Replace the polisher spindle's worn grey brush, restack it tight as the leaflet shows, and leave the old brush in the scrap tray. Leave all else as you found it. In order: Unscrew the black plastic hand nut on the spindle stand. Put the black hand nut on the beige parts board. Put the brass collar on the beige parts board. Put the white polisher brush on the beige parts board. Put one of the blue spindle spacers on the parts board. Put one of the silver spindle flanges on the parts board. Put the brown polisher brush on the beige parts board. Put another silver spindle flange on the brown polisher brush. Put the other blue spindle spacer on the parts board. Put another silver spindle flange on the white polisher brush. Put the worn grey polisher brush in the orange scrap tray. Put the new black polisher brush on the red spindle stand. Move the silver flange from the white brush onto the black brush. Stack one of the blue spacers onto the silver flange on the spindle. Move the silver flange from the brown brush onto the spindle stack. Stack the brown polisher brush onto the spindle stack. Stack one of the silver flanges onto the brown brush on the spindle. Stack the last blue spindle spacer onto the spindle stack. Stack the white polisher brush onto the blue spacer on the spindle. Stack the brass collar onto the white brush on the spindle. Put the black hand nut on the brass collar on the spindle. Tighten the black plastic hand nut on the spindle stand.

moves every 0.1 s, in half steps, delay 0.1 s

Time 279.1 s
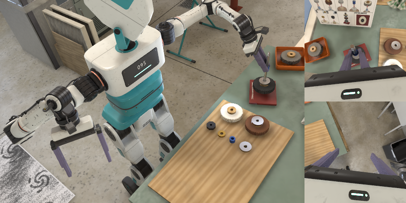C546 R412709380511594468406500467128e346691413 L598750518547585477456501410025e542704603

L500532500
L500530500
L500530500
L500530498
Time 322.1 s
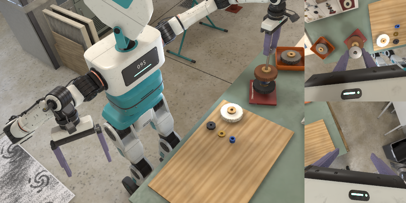C546 R412709380511594468406500467128e346691413 L597723519502600499427501431051e552679574

L500502500
L500504500
L498506500
L498508500e497498505
L498508500
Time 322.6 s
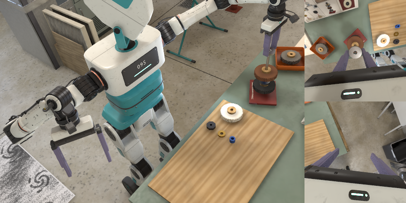C546 R412709380511594468406500467128e346691413 L597724519502600499427501431051e553680574

L500508498
L500510498
L500510500
L500510502
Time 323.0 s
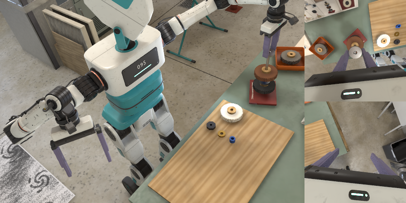C546 R412708380511594468406500467128e346691413 L597726519502600499427501431051e552680575

L500512502
L500514500
L500514500
L500514500
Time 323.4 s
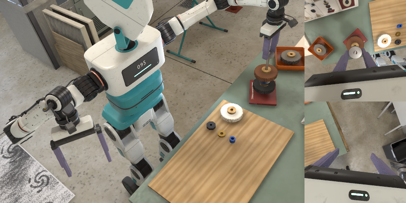C546 R412709380511594468406500467128e346691413 L597729519502600499427501431051e553681575

L500516500
L500518498
L500522498
L498528500
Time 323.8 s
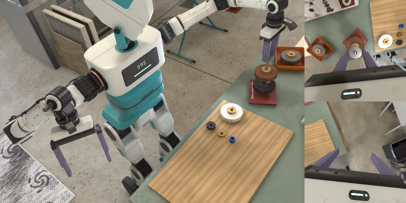C546 R412709380511594468406500467128e346691413 L597733519503600499427501431051e553683576

L498530500
L500530500
L498528500
L498528500
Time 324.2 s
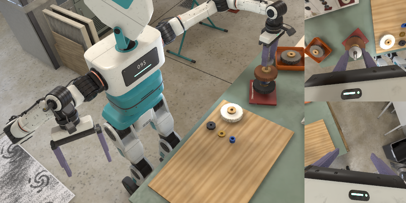C546 R412709380511594468406500467128e346691413 L597740519503600499427501431051e553685578

L498530500
L498530500e499504506
L498526498
L498520498
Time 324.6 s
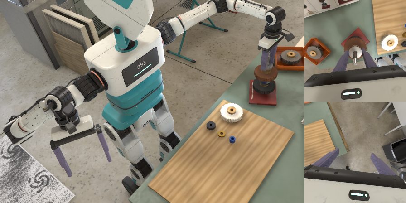C546 R412708380511594468406500467128e346691413 L597746519503600499427501431051e553687579

L498514498
L498510498
L500508498
L500506500
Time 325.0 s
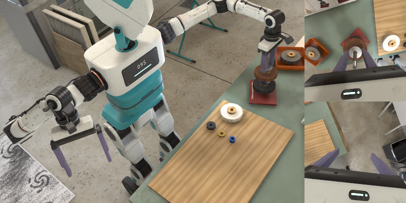C546 R412709380511594468406500467128e346691413 L597749519503600499427502431051e553688579

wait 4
L500500500500500500507
hold
L500500500500500500521
hold
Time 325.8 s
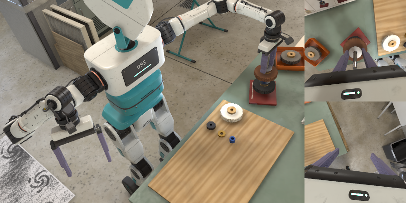C546 R412709380511594468406500467128e346691413 L597750519502600499427501431053e553688579

hold
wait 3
L502496500
L502490500
L502476500
